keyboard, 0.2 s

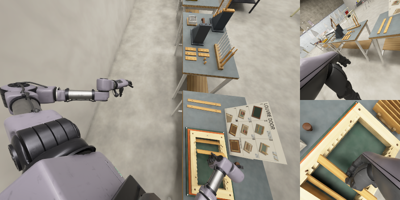R 481 883 -80, 7 70 72, -9 72 -69, 0, tips 15 39 124, 21 54 125, 5 53 125, -12 43 56, -28 40 51. L -188 695 384, 0 100 0, -67 0 -74, 96, tips 15 12 123, 26 -105 124, 5 -106 125, -16 -106 122, -40 -102 103. Base. Camera 954, 0 92 40, 100 0 0

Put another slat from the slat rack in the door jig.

-
